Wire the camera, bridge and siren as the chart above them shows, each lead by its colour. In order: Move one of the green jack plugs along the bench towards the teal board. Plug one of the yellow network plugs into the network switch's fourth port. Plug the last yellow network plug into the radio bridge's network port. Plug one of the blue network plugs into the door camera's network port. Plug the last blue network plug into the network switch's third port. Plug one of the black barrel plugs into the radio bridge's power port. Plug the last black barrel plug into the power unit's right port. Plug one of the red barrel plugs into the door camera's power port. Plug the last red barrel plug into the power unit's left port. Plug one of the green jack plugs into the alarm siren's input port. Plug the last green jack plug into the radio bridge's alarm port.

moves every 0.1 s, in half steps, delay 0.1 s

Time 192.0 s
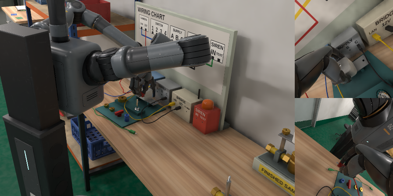C526 R495636539499600500416500445007t516535623i525559624m506558624r486543556e537570476 L500667603501600500422501438051t517486624i527418625m506418625r487460561e413571622

L500498480500508500500r500499497
L501498484500508500500e504492496
L501498490
L500498494500502500500t502487499r500499499
hold
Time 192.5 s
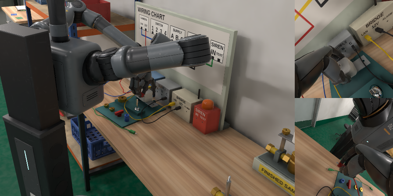C526 R495636539499600500416500445007t516535623i525559624m506558624r486543556e537570476 L500667599501600500418501443051t516487624i527419625m506419625r487459557e414570621

hold
hold
hold
Rt504523491m500489495
hold
L500496500
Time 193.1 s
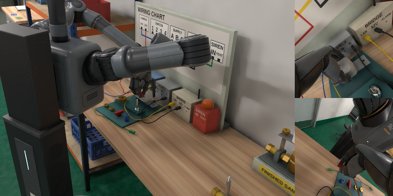C526 R495636539499600500416500445007t516535623i525559624m506558624r486543556e537570476 L500667598500600500417500444051t517487624i527419625m506419625r487458557e414570621

hold
hold
hold
Lt500494500i500503500m500503500
Lt500500499i500501500m500501500
Lt500501500i500499500m500499500
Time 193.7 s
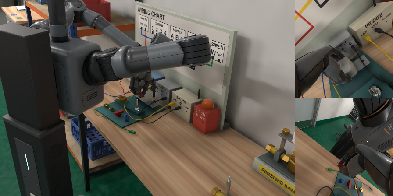C526 R495636539499600500416500445007t517535623i525559624m506558624r486543556e537570476 L500667598500600500417501444052t517487624i527418625m506418625r487458557e414569621

Lt500501500i500498500m500498500
L500500500t500501500i500497500m500497500
Lt500502500i500497500m500497500
Lt500506500i500495500m500495500r500501504
Lr500502506
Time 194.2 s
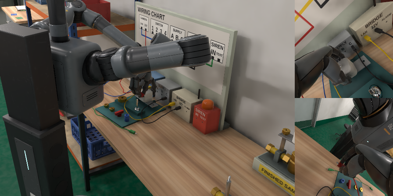C526 R495636539499600500416500445007t517535623i525559624m506558624r486543556e537570476 L501667598501600500417501444058t517490624i527415625m506415625r487458557e414569621

Lr500501507
Lt500501500r500501506
L500494497r500500504
L500486497
L499472499
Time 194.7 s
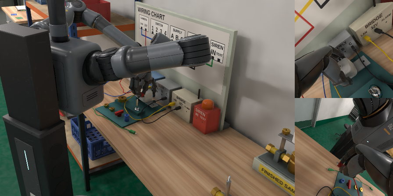C526 R495636539499600500416500445007t517535623i525559624m506558624r486543556e537570476 L501666598501600500417501444066t516495624i527412625m506412625r487460566e414569621

L496456501500498500500
L490440504500494500500i500499500m500501500
L480432506500488500500t501494500i500501500m500503499r500500499
L472436508500480500500t500497500i500503500m500502500r500500501
L466446514499474501500t500493500m500504500r500500499
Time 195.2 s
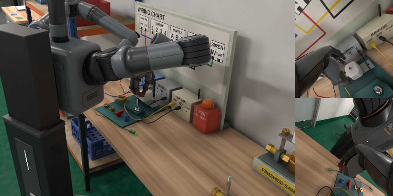C526 R495636539499600500416500445007t517535623i525559624m506558624r486543556e537570476 L498652599501600500421501438063t517492624i527412625m506414624r487460566e409562621

L460462517499470501500t500499500i500500499m500502500r500500501
L456478515500466500500t500501500i500499500m500501500
L453488515500464500500t500494500i500503500m500504500r500500499
L452490517501462501500t500499500i500503500m500502500r500500501
L453490518501462501500t500496500i500504500m500505500
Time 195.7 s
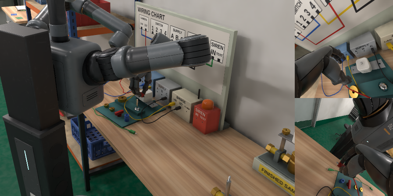C526 R495636539499600500416500445007t517535623i525559624m506558624r486543556e537570476 L486644604501600500444501417055t517488624i527415625m506418625r487460566e401555620

L453490518499464501500t500497500i500505500m500504500r500500501e484484493
L452492520499464501500m500505500
L452492520501464501500t500497500i500505500m500505500
L450492518501462501500t500496500i500505500m500505500
L453492518500462500500t500496500i500505500m500505500
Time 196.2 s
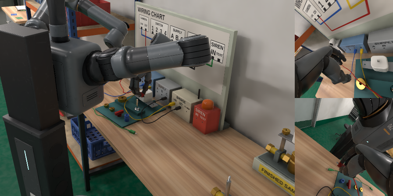C526 R495636539499600500416500445007t517535623i525559624m506558624r486543556e537570476 L473641609501600501476501403044t517484624i526422625m506424625r487460567e396552619

L453492518500464500500t500496500i500505500m500505500
L452490517500464503500t500496500i499506500m500504500
L452490517500464503500t500495500i499506500m500505500
L453492515499464501500t500495500i499506500
L455494514500464500500t500495500m500503500
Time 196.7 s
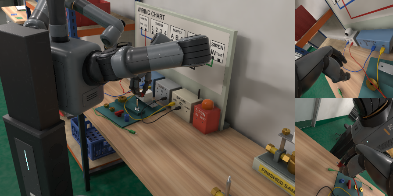C526 R495636539499600500416500445007t517535623i525559624m506558624r486543556e537570476 L460639614501600501511500401030t517477624i526430625m506432625r487460567e390551620

L455498511501464501500t500494499i500503499m500503499r500500499
L458502508501464501500t501488497i499506498m500506498r500500497
L460504508500464500500t500499500i500501500m500501500r500500499
L462504510499464501500i500499501m500498501r500500501
L462504510499464501500m500497501e490500501
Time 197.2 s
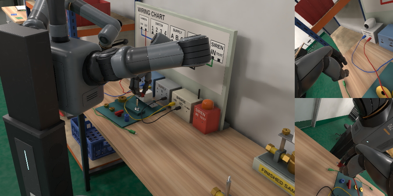C526 R495636539499600500416500445007t517535623i525559624m506558624r486543556e537570476 L448639618501600501544500410016t517469623i525436624m506436624r487460565e385551621

L463502511500464500500
L462500510501464501500
R499500504500498500500 L462500507499464501500
R497500511500494500500 L462502507500462500500
R494500523500488500500 L463504508500462500500
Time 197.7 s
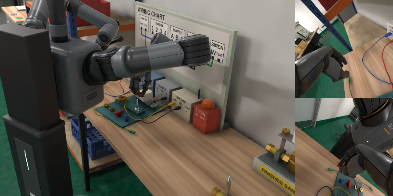C526 R495636539499600500417500445007t517535623i525559624m506558624r486543556e537570476 L438639620500600500572500430022t517472624i525434625m506434625r487460567e380552621

R490500535500480500500 L465502507499464501500
R487500547500472500500e512490583 L466502508500464500500
R484500555500466500500 L463506508500464500500
R484500561501464499500 L462506507499464501500
R483502562501462499500 L463502508500464500500
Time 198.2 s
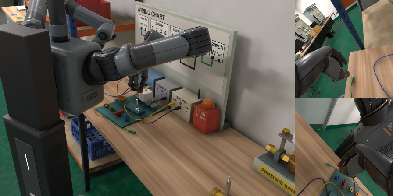C526 R492637551499600500433499426007t517535623i525559624m506558624r486543556e540569494 L427640622500600501591500459022t517473624i525434625m506434625r487460567e374555623

R483502562500462500500 L463502508500464500500
R483500562500462500500 L460502508499464501500e470504496
R484500561503464500500 L459502510499464501500
R484502561503464500500 L459500510501464501500
R484502561500462500500 L460502508501464501500
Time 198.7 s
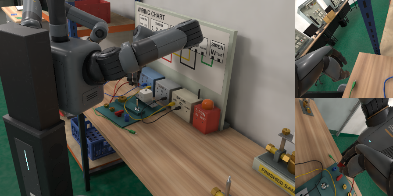C526 R488637569499600500463500407007t517535623i525559624m506558624r486543556e537569520 L416641625500600500600500493022t517473624i525434625m506434625r487460567e365557622

R486500562500462500500 L463502508500466500500
R487500564501464499500e459494566 L469502506500472500500
R487502561501464499500 L477500503500480500500
R489502559501462499500 L487498501500488500500
R490502558503462500500e453488549
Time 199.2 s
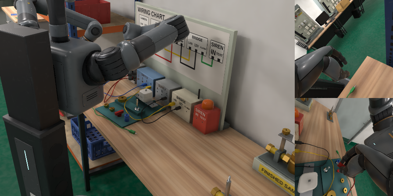C526 R484637586499600499497499400007t517535623i525559624m506558624r486543556e527569540 L408641627500600501598500519022t517473624i525434625m506434625r487460567e356560620

R498504558503464500500e446474545 L500500500
R513508558501464499500e448472538
R534512557501462496500e455476528
R555518552503462494500e465480518
R566522550504466496500
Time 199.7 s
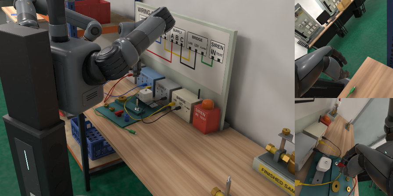C526 R488640602501600499533499405007t517535623i525559624m506558624r486543556e514565552 L408641627499600501598500520022t517473624i525434625m506434625r487460567e356560620

R569526547504468496500
R562534540504474496500
R545542531503484497500
R530548521501490499500
R518546513501496499500
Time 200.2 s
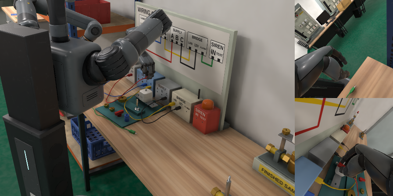C526 R503649613503600501553499415007t517535623i525559624m506558624r486543556e511568556 L408641627499600501598500520022t517473624i525434625m506434625r487460567e356560620

R511536509
R507524504
R504514501
hold
hold
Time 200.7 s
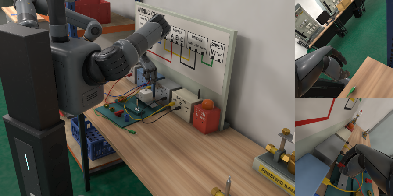C526 R505656615504600502554500416007t517535623i525559624m506558624r486543556e510573558 L408641627499600501598500520022t517473624i525434625m506434625r487460567e356560620

hold
R500510500
R500522500499500501500
R500534503497500503500
R500540503499500504500
R501540499
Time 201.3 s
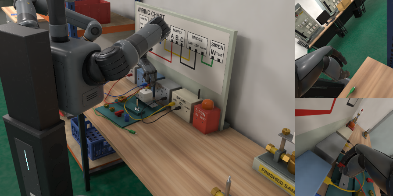C526 R505661615503600501554499416007t517535623i525559624m506558624r486543556e510576559 L408641627499600501598500520022t517473624i525434625m506434625r487460567e356560620

R503534494
R504522490500500500500
R507510487
R510504487
R510504487
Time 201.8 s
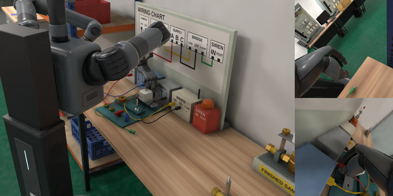C526 R506668613502600501554500416007t517535623i525559624m506558624r486543556e511580559 L408641627499600501598500520022t517473624i525434625m506434625r487460567e356560620

R509504489
R506502492
hold
hold
hold
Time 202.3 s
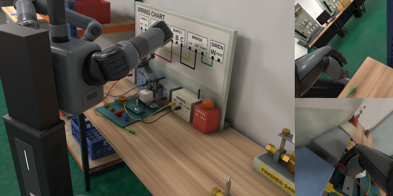C526 R508669611502600501554500416007t517535623i525559624m506558624r486543556e513580558 L408641627499600501598500520022t517473624i525434625m506434625r487460567e356560620

R503500503
R507500504
R507500504
R507498504
R508498506
R508498506
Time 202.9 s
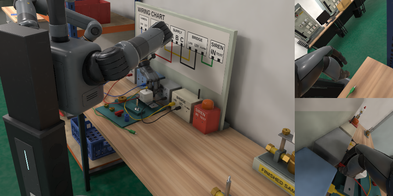C526 R509669612501600501554500416007t517535623i525559624m506558624r486543556e513580558 L408641627499600501598500520022t517473624i525434625m506434625r487460567e356560620

hold
hold
R507500504504500493500
R508500506510500484500t505533484i498481491m500485492r500500501
R511500506513500482500t506537481i498479490m500482491
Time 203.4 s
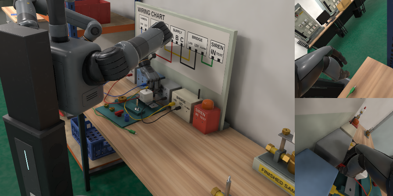C526 R510669612503600501554499416007t516535623i525559624m506558624r486543556e512580558 L408641627499600501598500520022t517473624i525434625m506434625r487460567e356560620

R514502509511500483500t507538480i498477489m500481490
R514504509509500489500
Rt508539479
hold
hold
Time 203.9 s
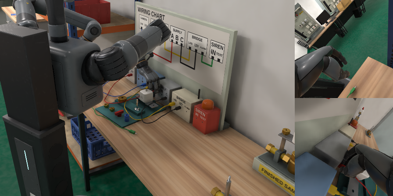C526 R511668612513599507554499416006t515535623i525558624m506558624r486543556e511578559 L407641627500600501598500520022t517473624i525434625m506434625r487460567e356560620

R507506504501506501500
R500506500499512510500t507531486i499483492m500486493r500501500
R500504500497508511500t502511497i500494498m500495498r500500499
R500504500497502508500t499500500i500501500m500501500r500500499
R497502500499500504500t499499500i500502500
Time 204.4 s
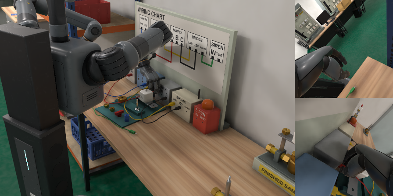C526 R511669612506600503550500413007t515534623i525558624m506558624r486543556e512580558 L408641627499600501598500520022t517473624i525434625m506434625r487460567e356560620

R496500499499500504500t500499499i500503500m500501499
R496500499t500499499i500503500m500502499
Rt500495499i501505500m500505499r500499502
Rt502499501i500498501m500499501r500497511
Rt502499501i500496500
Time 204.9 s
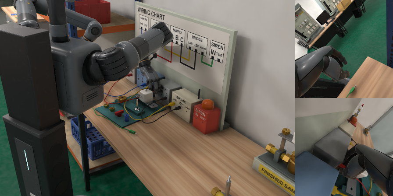C526 R510669612503600502550500413015t515531623i525563624m506562623r486543556e513581558 L408641627499600501598500520022t517473624i525434625m506434625r487460567e356560620

Rt502499501m500497501
Ri499494500m500495500
Rt500499500i500499500m500495500
Rm500495500
Rt500510498i500494498m500497498
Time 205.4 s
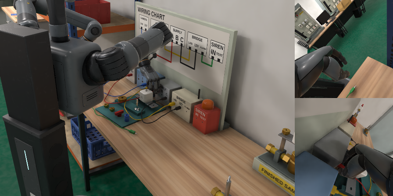C526 R510669612503600502550500413013t517529624i525559625m506558625r487540566e513581558 L408641627499600501598500520022t517473624i525434625m506434625r487460567e356560620

Rt502526491i499486495m500490494r500501498
Rt505538482i498479491m500483489r500500497
Rt506539479i498478489m500481488
Rt506539480i498477490m500481489r500500497
R504504504501500499500t506538480i498477489r500500497
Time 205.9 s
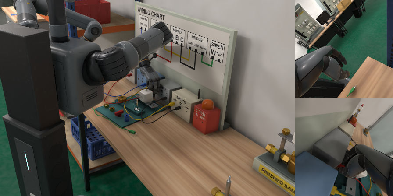C526 R510669612503600502550500413006t517534623i524557625m506556624r487540564e513581558 L408641627499600501598500520022t517473624i525434625m506434625r487460567e356560620

R510504507
R513504510r500500497
R517506511
R517506511
R513506510501500499500r500501498
